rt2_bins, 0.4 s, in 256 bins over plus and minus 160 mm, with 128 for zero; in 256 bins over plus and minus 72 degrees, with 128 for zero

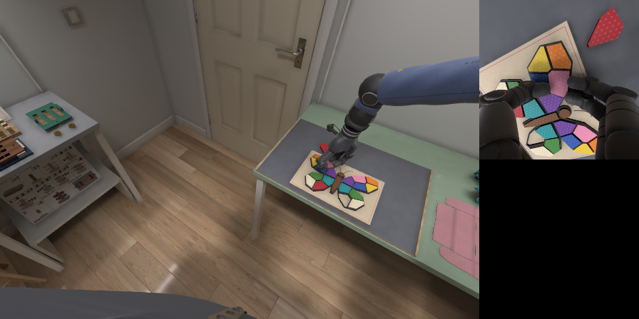R 807 -48 29, -2 10 -99, 78 -62 -8, 24, tips 0 -25 158, 15 22 160, -15 21 159. Camera 129 30 716, 60 29 -75, 43 -90 0

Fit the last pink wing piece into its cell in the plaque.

0 128 127 126 128 128 128 239 128 128 128 128 128 128 128 128 128
